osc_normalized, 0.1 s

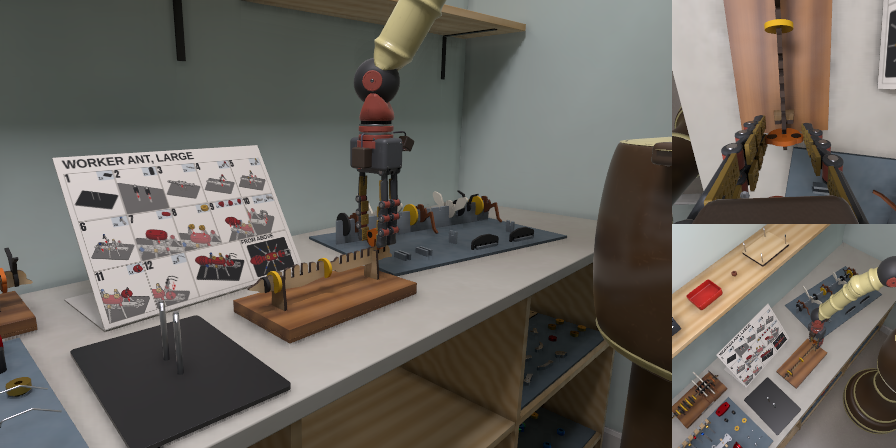R 379 445 113, 0 0 -100, 94 34 0, 46. Base. Camera -431 849 338, 90 -36 -23, -37 -93 0

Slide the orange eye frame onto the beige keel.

[-0.003, -0.001, -0.007, 0.000, 0.000, 0.000, 0.36, 0.000, 0.000, 0.000]
